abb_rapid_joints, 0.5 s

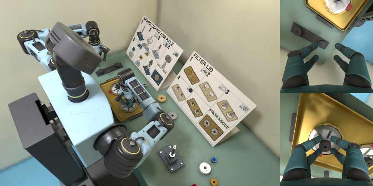R joints 55 -10 -83 83 -126 97 161, 318 145 31, 0 0 -100, -32 95 0, 20, tips 18 -18 131, 19 18 131, -19 18 131, -19 -18 131. L joints 95 109 -97 127 -93 89 -137, 308 441 140, 0 0 -100, -91 -42 0, 40, tips 18 28 131, 19 -28 131, -19 -28 131, -19 28 131. Torso joints 749. Base. Camera -19 -445 967, 36 51 -78, 82 -58 0
T_ROB_R: MoveAbsJ [55.3,-10.1,-83.3,83.4,-125.5,97.5,160.5], vmax, fine, tool0;
T_ROB_R: g_MoveTo 20.3;
T_ROB_R: Set_thumb [18.1,-18.1,131.2];
T_ROB_R: Set_index [18.6,18.4,131.2];
T_ROB_R: Set_middle [-18.6,18.5,131.1];
T_ROB_R: Set_ring [-18.6,-18.3,131.3];
T_ROB_L: MoveAbsJ [95.2,109.1,-97.4,126.6,-92.8,88.9,-137.4], vmax, fine, tool0;
T_ROB_L: g_MoveTo 40.4;
T_ROB_L: Set_thumb [18.5,28.3,131.0];
T_ROB_L: Set_index [18.6,-28.3,131.2];
T_ROB_L: Set_middle [-18.6,-28.3,131.0];
T_ROB_L: Set_ring [-18.6,28.3,131.2];
Set_torso [749.1];
Set_base [0.0,0.0,0.0];

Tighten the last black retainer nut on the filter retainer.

T_ROB_R: MoveAbsJ [59.4,-8.9,-87.0,84.8,-121.2,94.2,133.0], vmax, fine, tool0;
T_ROB_R: g_MoveTo 20.1;
T_ROB_R: Set_thumb [18.2,-18.1,131.7];
T_ROB_R: Set_index [18.6,18.1,131.2];
T_ROB_R: Set_middle [-18.6,18.1,131.0];
T_ROB_R: Set_ring [-18.6,-17.8,131.2];
T_ROB_L: g_MoveTo 40.3;
T_ROB_L: Set_thumb [18.4,28.3,131.0];
T_ROB_L: Set_index [18.6,-28.2,131.4];
T_ROB_L: Set_middle [-18.6,-28.0,131.0];
T_ROB_L: Set_ring [-18.6,28.3,131.1];
